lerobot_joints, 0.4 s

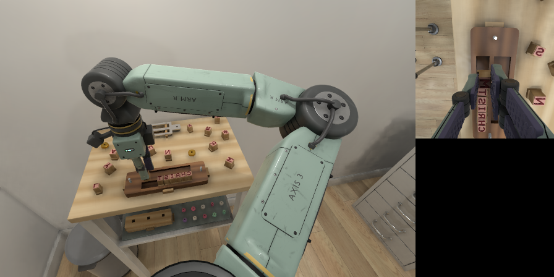R joints 53 107 -70 126 -65 96 -13, 566 92 81, 0 0 -100, 100 2 0, 15. Torso joints 582. Base. Camera 237 -16 477, 72 -14 -68, -19 -98 0
{"j1.pos": 52.6, "j2.pos": 106.7, "j3.pos": -69.6, "j4.pos": 126.2, "j5.pos": -64.7, "j6.pos": 95.7, "j7.pos": -13.4, "grip.pos": 13, "t1.pos": 582.2, "forward.pos": 0.0, "left.pos": 0.0, "turn_left.pos": 0.0}

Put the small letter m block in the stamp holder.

{"j1.pos": 54.9, "j2.pos": 105.1, "j3.pos": -71.3, "j4.pos": 128.3, "j5.pos": -66.8, "j6.pos": 94.8, "j7.pos": -13.7, "grip.pos": 10, "t1.pos": 582.2, "forward.pos": 0.0, "left.pos": -0.2, "turn_left.pos": 0.0}
